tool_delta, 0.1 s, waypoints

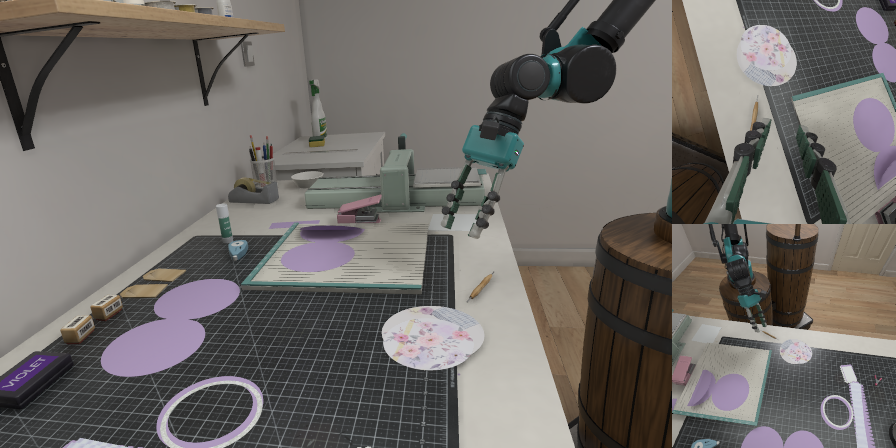R 193 286 753, -43 86 -26, -73 -16 67, 40. Camera 395, -3 34 94, 100 9 0

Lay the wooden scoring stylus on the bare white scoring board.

R498480509508503500500
